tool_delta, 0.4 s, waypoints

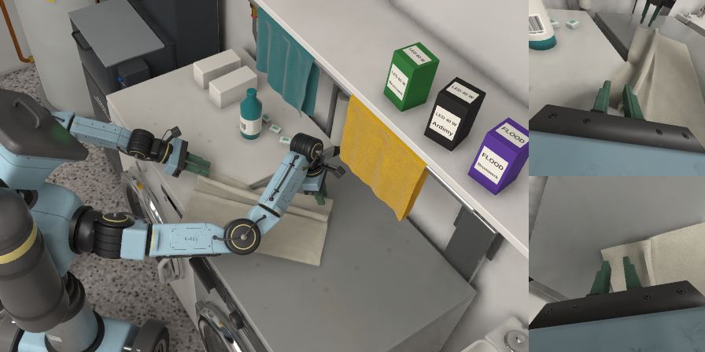R 218 1379 1070, 30 95 -7, -28 2 -96, 23. L -133 1379 1172, 89 45 -4, -5 -1 -100, 23. Camera 1422, 3 77 64, 100 -3 0

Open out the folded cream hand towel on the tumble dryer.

R497497522500500497500 L482496516499499501500
